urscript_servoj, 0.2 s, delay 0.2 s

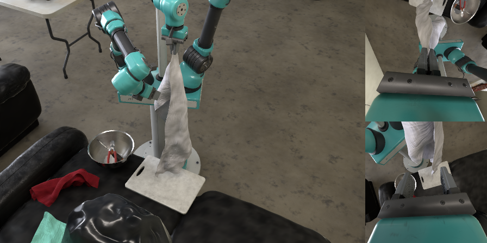R joints -29 41 72 22 99 -117, 535 48 1157, -61 35 -71, 50 87 0, 60. L joints -38 6 97 -16 89 -155, 429 136 1307, 0 0 -100, -26 -97 0, 2. Camera 1647 305 2057, -72 -8 -69, -12 99 1
servoj([-0.5088, 0.7130, 1.2495, 0.3862, 1.7257, -2.0354]) # right
rq_move(93) # right
servoj([-0.6662, 0.1118, 1.6949, -0.2714, 1.5558, -2.7019]) # left
rq_move(250) # left

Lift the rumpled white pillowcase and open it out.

servoj([-0.6664, 0.1119, 1.6942, -0.2717, 1.5566, -2.7030]) # left
rq_move(255) # left
